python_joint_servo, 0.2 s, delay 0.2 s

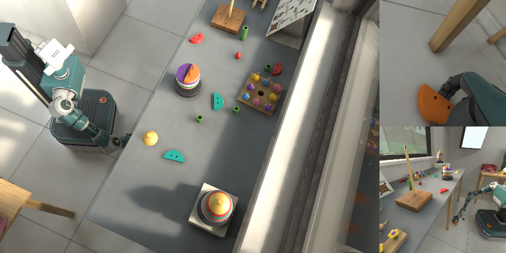R joints 45 22 -102 60 13 -30 80, 521 -66 27, -6 -2 -100, 97 22 -7, 46, tips 15 15 124, 24 75 125, 6 75 126, -10 43 56, -22 42 51. Torso joints 182. Base. Camera 712 -789 2061, 1 38 -93, 100 5 4
arm.servo_j([0.792, 0.387, -1.780, 1.050, 0.229, -0.524, 1.392])
arm.gripper.move(0.046)
arm.move_thumb(0.015, 0.015, 0.124)
arm.move_index(0.024, 0.075, 0.125)
arm.move_middle(0.006, 0.075, 0.126)
arm.move_ring(-0.010, 0.043, 0.056)
arm.move_little(-0.022, 0.042, 0.051)
torso.move(0.182)
base.move(0.000, 0.000, 0.000)

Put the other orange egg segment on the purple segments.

arm.servo_j([0.815, 0.423, -1.777, 1.130, 0.247, -0.568, 1.378])
arm.gripper.move(0.031)
arm.move_thumb(0.015, 0.024, 0.123)
arm.move_index(0.023, 0.071, 0.124)
arm.move_middle(0.006, 0.070, 0.124)
arm.move_ring(-0.011, 0.043, 0.056)
